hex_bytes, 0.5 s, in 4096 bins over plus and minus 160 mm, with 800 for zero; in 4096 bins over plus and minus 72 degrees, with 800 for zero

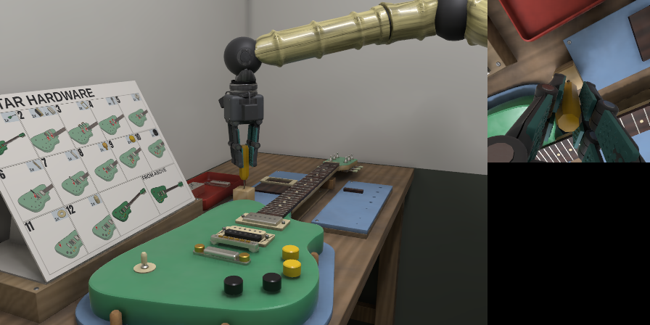R 0 255 1074, 0 100 0, 94 0 35, 20. Base. Camera 379, 0 24 97, 100 0 0

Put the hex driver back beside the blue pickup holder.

7F57F58D98007FD800A44800800800
